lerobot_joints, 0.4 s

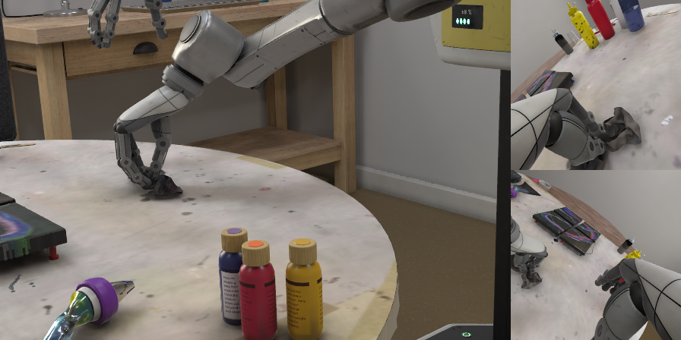R joints 19 88 -5 129 70 -74 47, 548 -439 213, 0 0 -100, 100 0 0, 104, tips 9 -10 133, 25 112 135, 7 113 135, -11 113 131. L joints 90 6 -97 75 53 -51 78, 657 -249 17, 0 0 -100, -87 50 0, 0, tips 17 -43 134, 26 -56 136, 5 -53 136, -11 -52 131. Torso joints 590. Camera 1280 833 357, -59 -76 -26, -78 62 -5
{"right_j1.pos": 18.6, "right_j2.pos": 87.9, "right_j3.pos": -5.3, "right_j4.pos": 128.8, "right_j5.pos": 70.4, "right_j6.pos": -74.2, "right_j7.pos": 46.6, "right_grip.pos": 100, "right_thumb_x.pos": 8.8, "right_thumb_y.pos": -9.9, "right_thumb_z.pos": 133.1, "right_index_x.pos": 24.9, "right_index_y.pos": 112.2, "right_index_z.pos": 134.9, "right_middle_x.pos": 6.5, "right_middle_y.pos": 112.7, "right_middle_z.pos": 135.4, "right_ring_x.pos": -11.4, "right_ring_y.pos": 113.1, "right_ring_z.pos": 131.4, "left_j1.pos": 90.1, "left_j2.pos": 6.3, "left_j3.pos": -96.7, "left_j4.pos": 75.2, "left_j5.pos": 52.6, "left_j6.pos": -50.8, "left_j7.pos": 77.7, "left_grip.pos": 0, "left_thumb_x.pos": 17.2, "left_thumb_y.pos": -42.8, "left_thumb_z.pos": 134.4, "left_index_x.pos": 26.3, "left_index_y.pos": -55.6, "left_index_z.pos": 136.2, "left_middle_x.pos": 5.2, "left_middle_y.pos": -53.0, "left_middle_z.pos": 135.8, "left_ring_x.pos": -10.9, "left_ring_y.pos": -51.8, "left_ring_z.pos": 131.4, "t1.pos": 589.9}

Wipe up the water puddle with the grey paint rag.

{"right_j1.pos": 18.7, "right_j2.pos": 87.9, "right_j3.pos": -5.4, "right_j4.pos": 128.8, "right_j5.pos": 70.5, "right_j6.pos": -74.2, "right_j7.pos": 46.6, "right_grip.pos": 100, "right_thumb_x.pos": 8.8, "right_thumb_y.pos": -9.9, "right_thumb_z.pos": 133.1, "right_index_x.pos": 24.9, "right_index_y.pos": 112.2, "right_index_z.pos": 134.9, "right_middle_x.pos": 6.5, "right_middle_y.pos": 112.7, "right_middle_z.pos": 135.4, "right_ring_x.pos": -11.4, "right_ring_y.pos": 113.0, "right_ring_z.pos": 131.4, "left_j1.pos": 90.8, "left_j2.pos": 7.0, "left_j3.pos": -97.9, "left_j4.pos": 76.1, "left_j5.pos": 52.9, "left_j6.pos": -50.1, "left_j7.pos": 78.7, "left_grip.pos": 0, "left_thumb_x.pos": 20.1, "left_thumb_y.pos": -69.2, "left_thumb_z.pos": 122.6, "left_index_x.pos": 20.8, "left_index_y.pos": -38.5, "left_index_z.pos": 128.9, "left_middle_x.pos": 5.4, "left_middle_y.pos": -43.6, "left_middle_z.pos": 130.8, "left_ring_x.pos": -10.9, "left_ring_y.pos": -51.7, "left_ring_z.pos": 131.4, "t1.pos": 589.6}
